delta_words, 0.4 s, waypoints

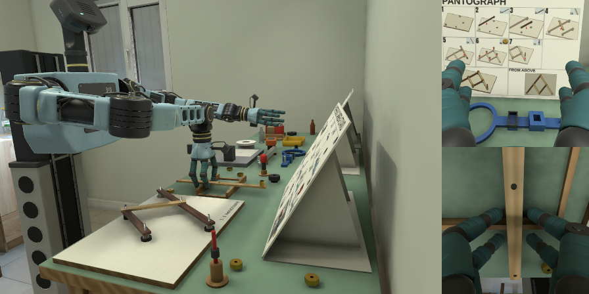R -68 312 985, 0 100 0, -37 0 -93, 28, tips 19 -22 131, 19 22 131, -19 21 131, -19 -22 131. L 238 161 1338, 93 13 -35, -35 0 -94, 112, tips 19 66 131, 19 -66 131, -19 -66 131, -19 66 131. Base. Camera 326, -1 20 98, 100 5 0

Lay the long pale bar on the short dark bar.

R right 0 close 14t500509500i500494500m500494500r500506500 L right 0
